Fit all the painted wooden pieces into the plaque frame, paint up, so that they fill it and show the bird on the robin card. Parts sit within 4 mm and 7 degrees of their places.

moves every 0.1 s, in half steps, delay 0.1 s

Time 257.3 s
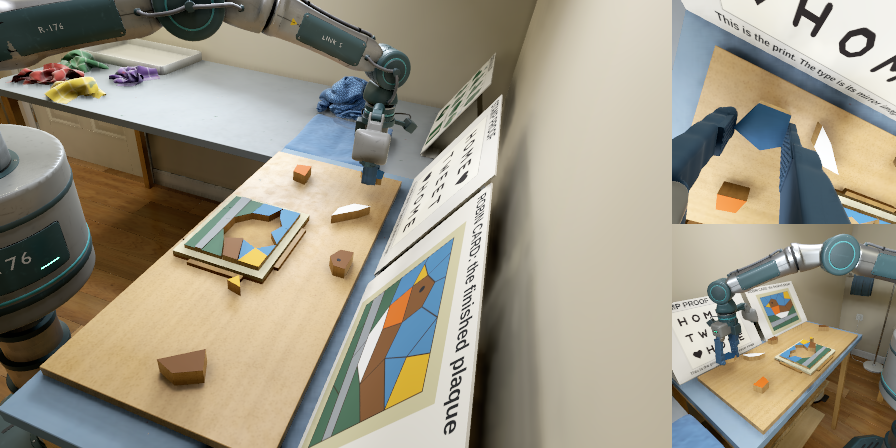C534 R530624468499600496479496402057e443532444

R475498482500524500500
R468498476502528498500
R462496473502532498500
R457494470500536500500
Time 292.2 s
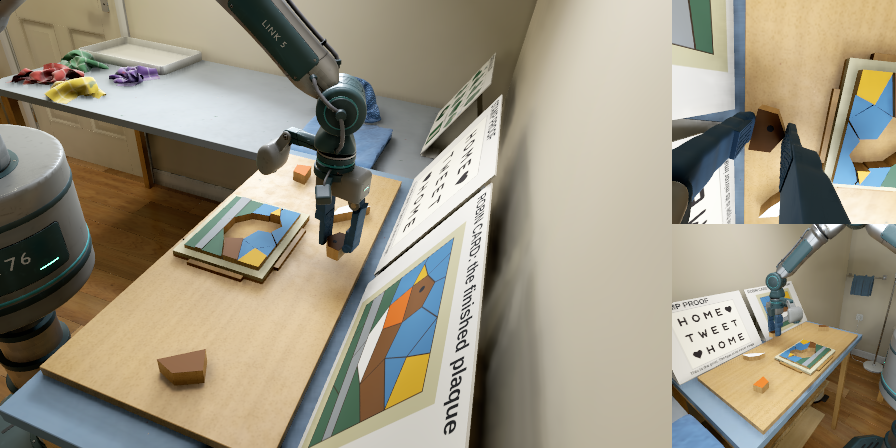C534 R507624410500600500418500558036e432499412

R483498509500548500500
R481496511500552500500
R479496511500554500500
R482496513500556498500
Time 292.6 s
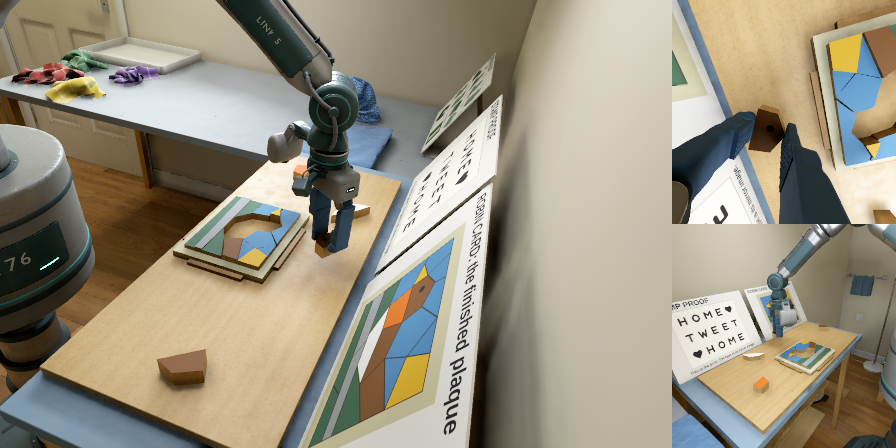C534 R503624413500600499445500584036e430497414

R482496513502556500500
R482496513502556500500
R481496511500558500500
R482496513500558500500
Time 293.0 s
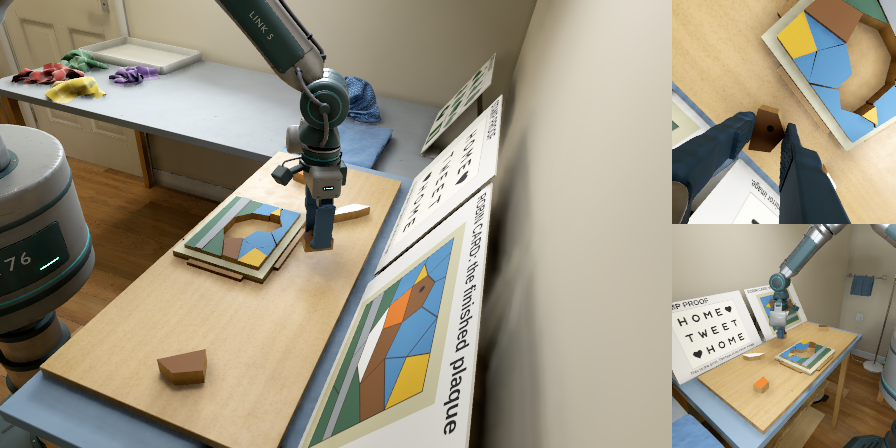C534 R500624415500600500485500599036e429495415

R482494513500556500500
R479496511500556500500
R479496511500556498500
R480496513500556498500
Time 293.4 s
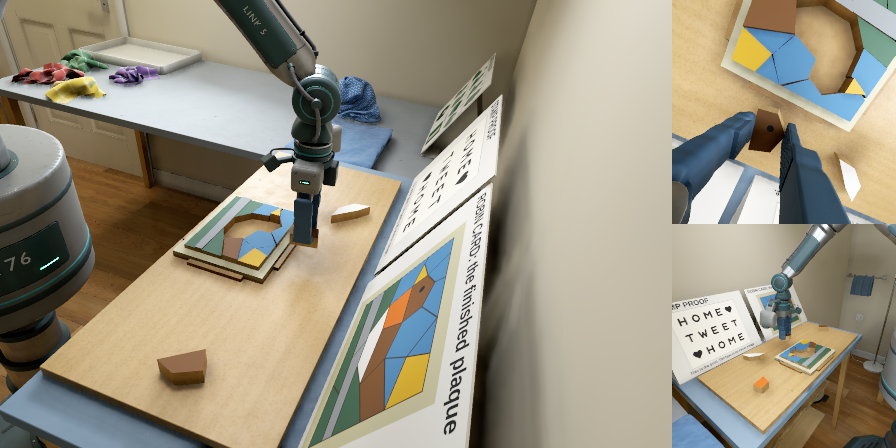C534 R496623418500600500526500597036e427493416

R482496513500558500500
R483500511502558500500
R483500509502556500500
R481498511500556500500
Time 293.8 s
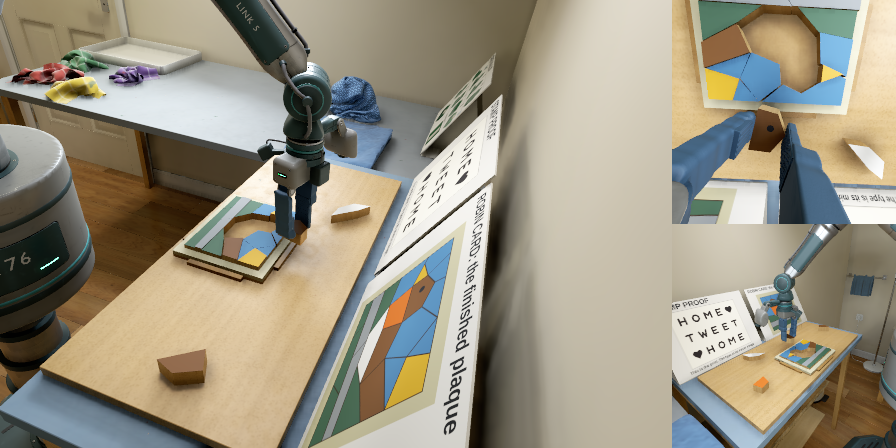C534 R493624420500600500563500577036e426491417

R480496513500556500500
R480496513500556500500
R480496513500558500500
R480496513500558500500
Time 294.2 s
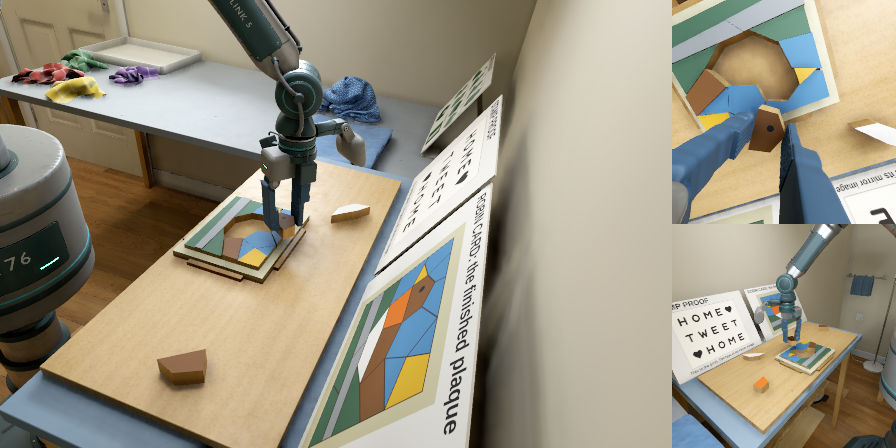C534 R490623423500600500587500550036e424490419

R482496513500556500500
R481496511500554500500
R483496511500554500500
R483496511500550500500
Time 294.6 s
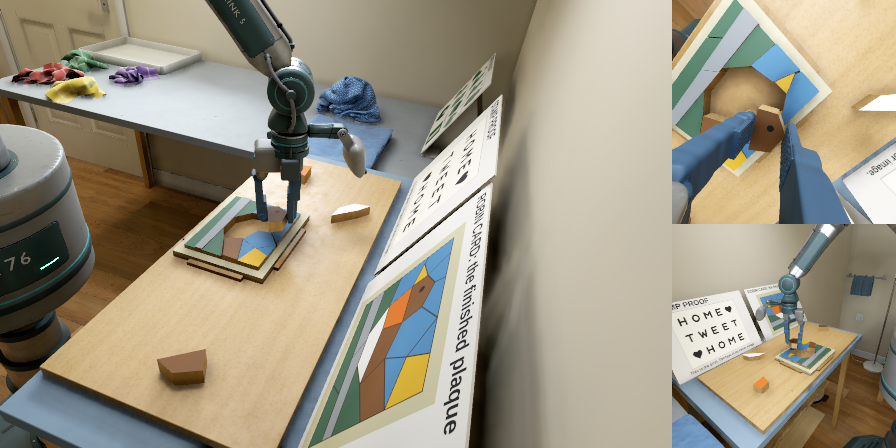C534 R486623426500600500600500505036e422488420

R485498508500544500500
R487498508500538500500
R489498508500532500500
R491498505500526500500
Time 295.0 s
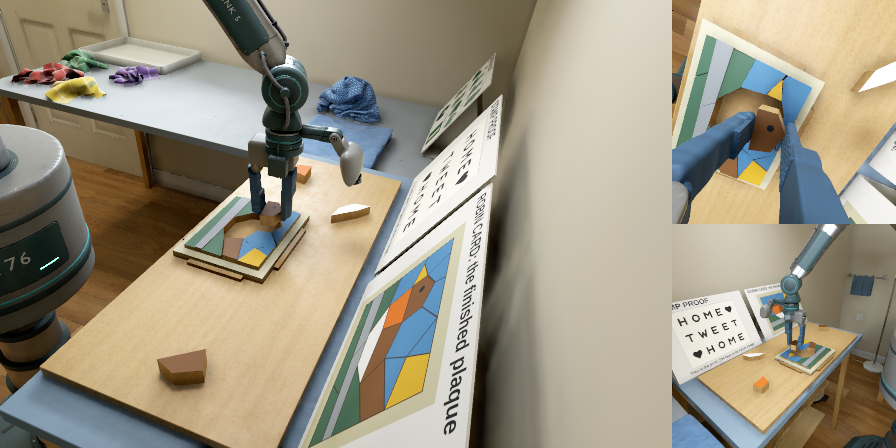C534 R484623428500600500597500476036e421487421

R492502503500518500500
R494504501500510500500
R496508501500506500500
R498508500
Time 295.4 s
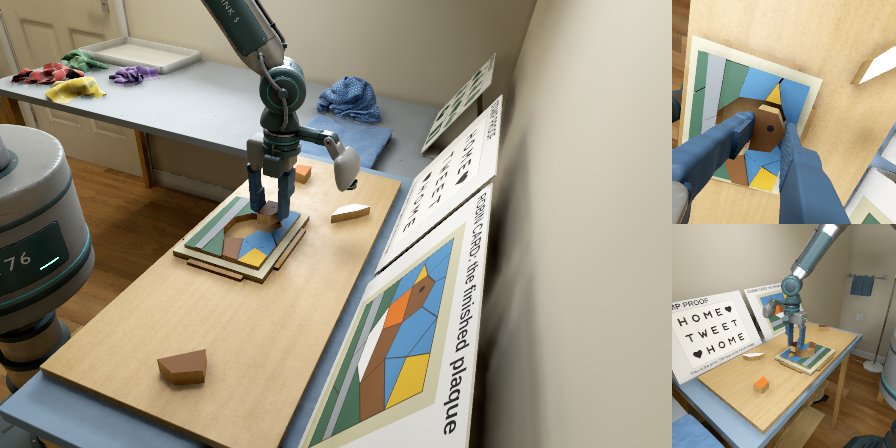C534 R483625428500600500594500467036e422487422

R498506500
hold
hold
hold
hold
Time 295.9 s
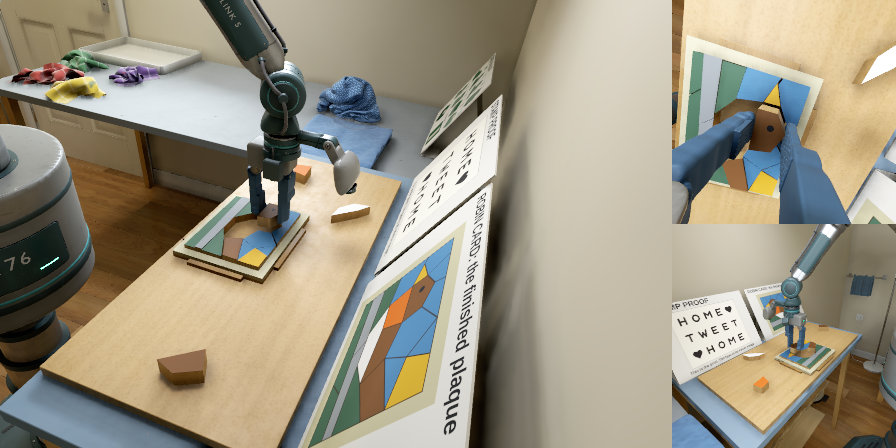C534 R484626428500600500594500467036e422488422

R498498500500502498500
R498502502
R496504503
R498506500
R498504498
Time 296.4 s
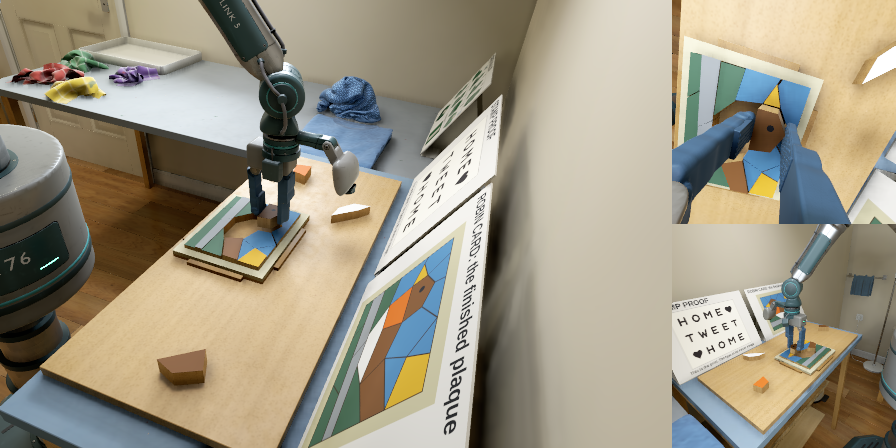C534 R483627429500600500594499466036e423489422

R498504498
R496506499
R496506499
R498506500
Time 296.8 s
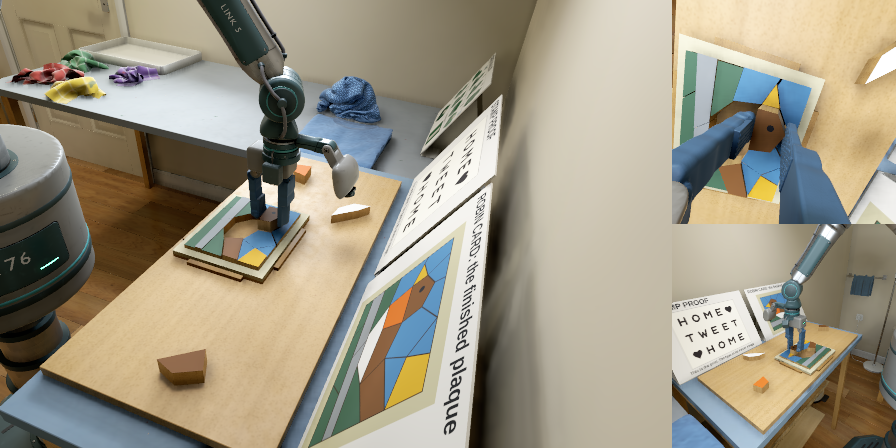C534 R483629429501600500594499466036e424490422

R498506500
R500506500
R500502500500498500500
hold
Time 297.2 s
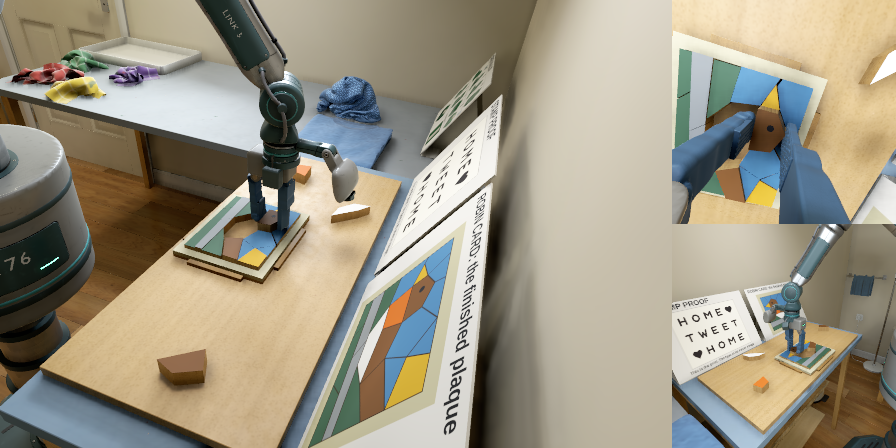C534 R484630429500600500594500466036e425491422

hold
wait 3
R498496498
R500496498
R502496498
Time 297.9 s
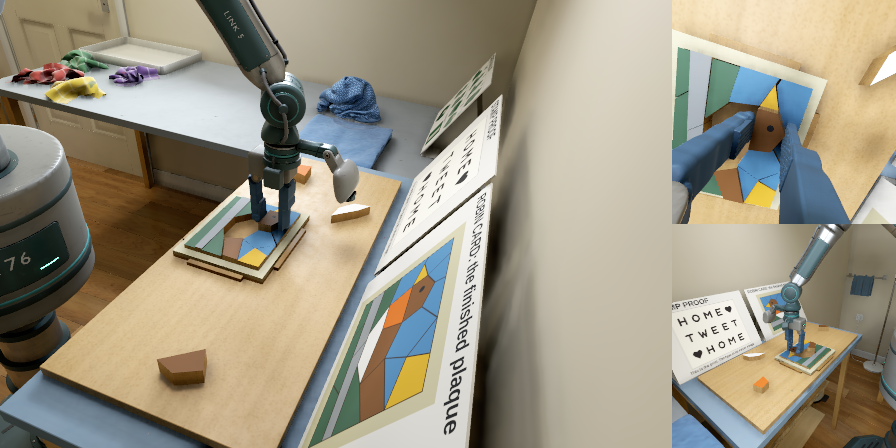C534 R484630429500600500594500467036e425491422

hold
R498498500
hold
hold
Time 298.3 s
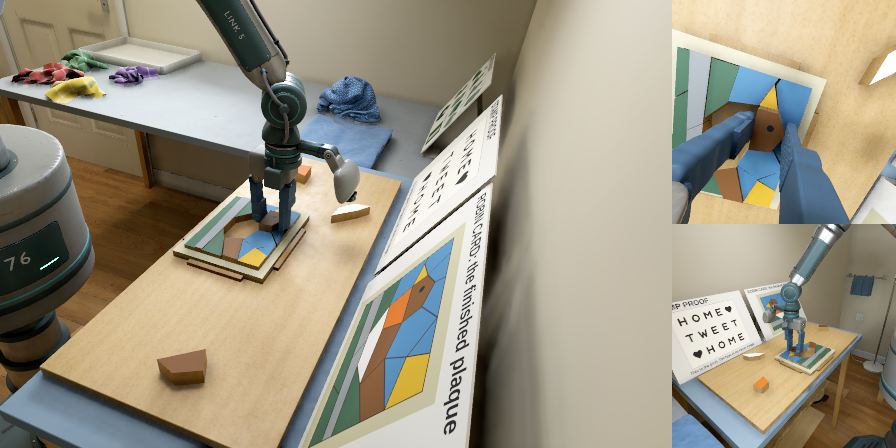C534 R484630429500600500594500467036e425491422

hold
hold
R498496498
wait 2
R500496498
hold
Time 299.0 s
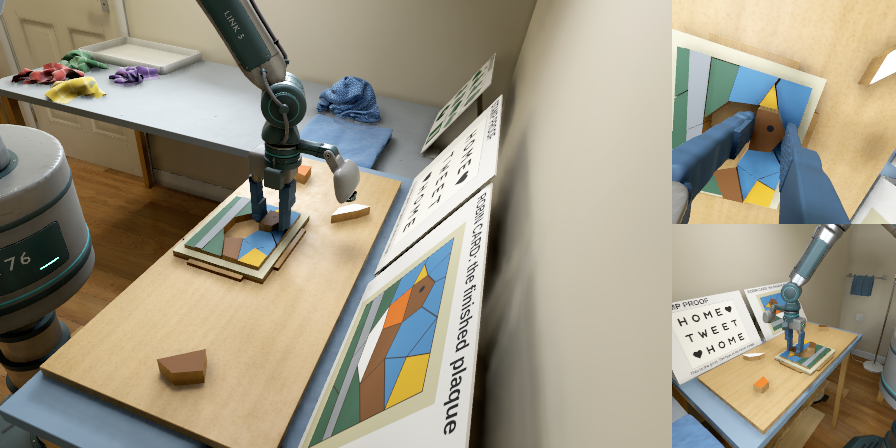C534 R484630428500600500594500467036e425491422

hold
hold
R498496498500500500515
R498496498500500500504
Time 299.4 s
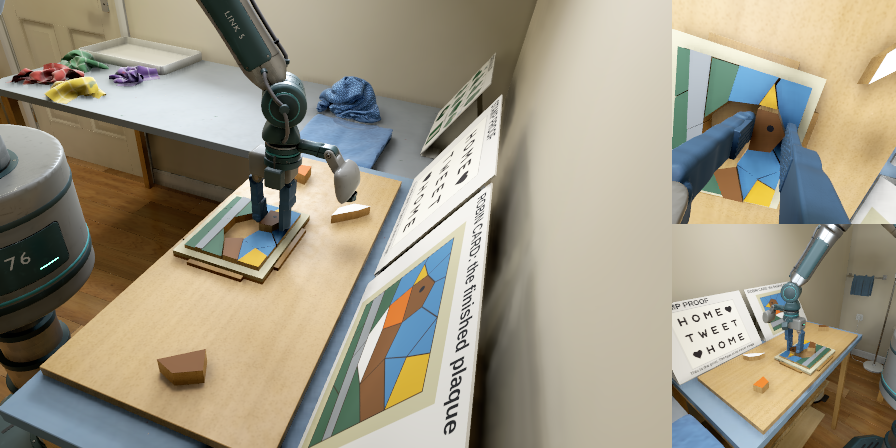C534 R484630428500600500594500467036e425491422

hold
R498498500
hold
hold
R498496500
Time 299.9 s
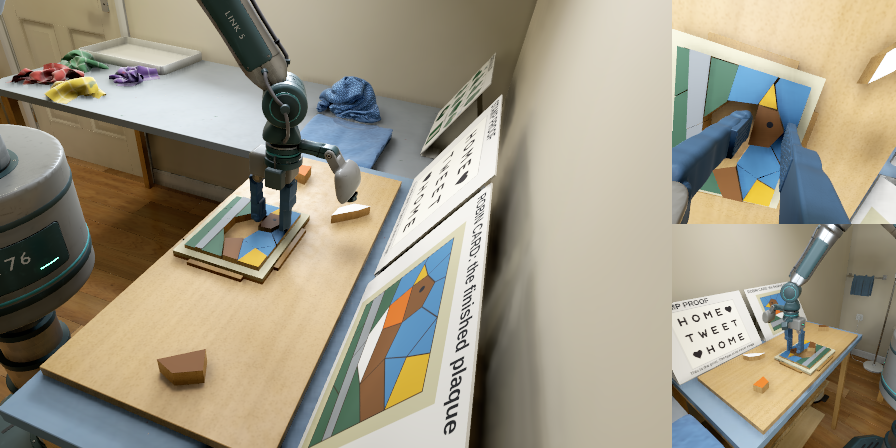C534 R484630428500600500594500467040e425491422

R500494500
R500488500
R500480500
R498474500
R498474500
